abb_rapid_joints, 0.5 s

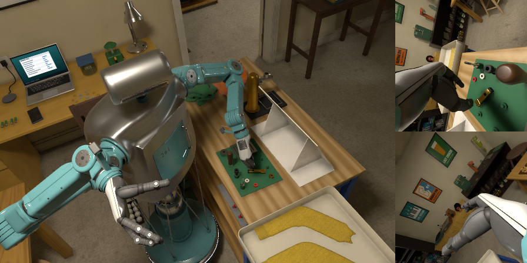R joints 31 103 25 137 -114 77 -12, 408 -357 642, 93 37 0, 35 -89 -29, 96, tips 15 -12 123, 21 106 124, 4 106 125. L joints 31 65 -59 136 27 -55 4, 373 210 102, 34 24 -91, -48 87 5, 23, tips 15 -18 124, 16 -68 125, 6 -43 74. Torso joints 370. Base. Camera 695 -556 1223, -42 54 -73, 85 51 -11
T_ROB_R: MoveAbsJ [31.1,103.0,24.8,137.0,-114.0,76.7,-12.2], vmax, fine, tool0;
T_ROB_R: g_MoveTo 96.0;
T_ROB_R: Set_thumb [15.0,-11.9,123.1];
T_ROB_R: Set_index [21.2,105.6,124.3];
T_ROB_R: Set_middle [4.0,106.2,125.3];
T_ROB_L: MoveAbsJ [31.4,64.5,-59.0,135.9,26.8,-55.0,4.0], vmax, fine, tool0;
T_ROB_L: g_MoveTo 23.0;
T_ROB_L: Set_thumb [15.3,-17.6,124.1];
T_ROB_L: Set_index [15.5,-67.9,124.8];
T_ROB_L: Set_middle [6.0,-43.3,73.6];
Set_torso [369.5];
Set_base [0.0,0.0,0.0];

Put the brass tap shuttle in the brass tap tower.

T_ROB_R: MoveAbsJ [31.1,103.0,24.8,137.0,-114.0,76.8,-12.0], vmax, fine, tool0;
T_ROB_L: MoveAbsJ [21.6,66.1,-60.0,131.5,10.2,-42.3,6.8], vmax, fine, tool0;
T_ROB_L: g_MoveTo 19.0;
T_ROB_L: Set_thumb [15.0,-21.7,124.3];
T_ROB_L: Set_index [14.7,-70.8,125.5];
T_ROB_L: Set_middle [6.1,-43.2,73.0];
Set_base [-0.1,-0.1,0.0];
